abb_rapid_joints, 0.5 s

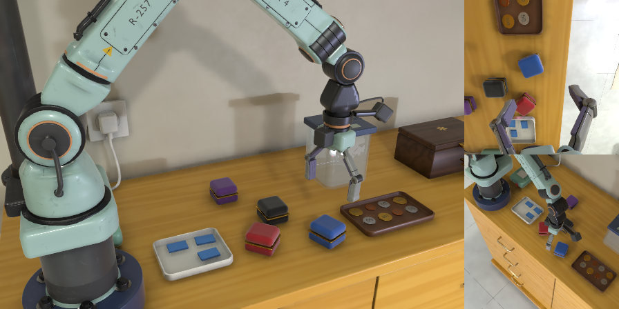R joints 7 36 6 100 5 44 -20, 400 -25 130, -1 0 -100, 25 -97 0, 80. Camera 15 -560 497, 33 84 -43, 93 -38 -1
MoveAbsJ [7.2,36.2,5.7,100.5,4.7,43.8,-20.4], vmax, fine, tool0;
g_MoveTo 80.0;

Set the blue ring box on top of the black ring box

MoveAbsJ [2.5,49.2,5.4,92.7,5.5,38.3,-22.9], vmax, fine, tool0;
